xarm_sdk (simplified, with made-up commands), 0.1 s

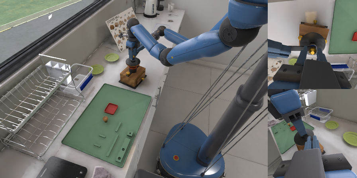R 630 -63 1073, 41 82 -41, 89 -45 0, 7. L 620 20 1071, 0 0 -100, 3 100 0, 35. Base. Camera 91 845 1737, 37 -59 -71, -84 -54 1
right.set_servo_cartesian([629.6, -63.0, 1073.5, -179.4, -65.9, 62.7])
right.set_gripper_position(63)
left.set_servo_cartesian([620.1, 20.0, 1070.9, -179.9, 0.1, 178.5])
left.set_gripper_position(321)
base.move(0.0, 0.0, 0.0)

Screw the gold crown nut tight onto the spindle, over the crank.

right.set_servo_cartesian([629.5, -63.0, 1073.6, -179.4, -65.9, 62.7])
right.set_gripper_position(0)
left.set_servo_cartesian([619.7, 20.7, 1071.5, -179.9, 0.1, 190.5])
